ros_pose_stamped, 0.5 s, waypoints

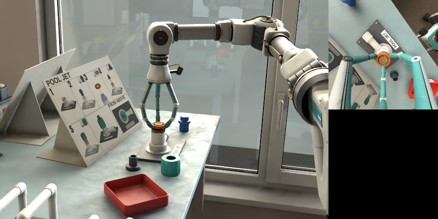R 506 -463 106, 0 0 -100, -18 98 0, 41, tips 0 -27 199, 24 13 199, -23 13 199. Base. Camera 334 989 638, 10 -94 -31, -99 -11 2
pose: {position: {x: 0.5055, y: -0.4628, z: 0.1063}, orientation: {x: 0.089, y: -0.996, z: -0.001, w: 0.001}}
gripper: {position: 0.0406}
thumb: {thumb_x: 0.0000, thumb_y: -0.0269, thumb_z: 0.1987}
index: {index_x: 0.0235, index_y: 0.0134, index_z: 0.1990}
middle: {middle_x: -0.0228, middle_y: 0.0128, middle_z: 0.1990}
base: {forward: 0.0000, left: 0.0000, turn_left: 0.000}

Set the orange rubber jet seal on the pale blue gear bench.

pose: {position: {x: 0.5055, y: -0.4628, z: 0.1103}, orientation: {x: 0.095, y: -0.995, z: 0.002, w: 0.000}}
gripper: {position: 0.0257}
thumb: {thumb_x: 0.0000, thumb_y: -0.0175, thumb_z: 0.1965}
index: {index_x: 0.0104, index_y: 0.0060, index_z: 0.1956}
middle: {middle_x: -0.0099, middle_y: 0.0055, middle_z: 0.1950}
base: {forward: -0.0001, left: -0.0003, turn_left: 0.000}
